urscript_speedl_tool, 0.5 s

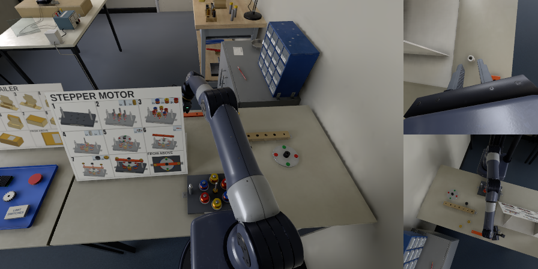R -145 699 643, -52 82 -24, -41 2 91, 32. Base. Head -3 53. Camera 758, 0 80 60, 100 0 0

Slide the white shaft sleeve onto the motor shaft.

speedl(in_tool([0.005, 0.001, 0.048, 0.00, 0.00, 0.00]), a=5)
rq_move(181)
set_base([0.000, 0.000, 0.000])
set_head([0.00, 0.00])
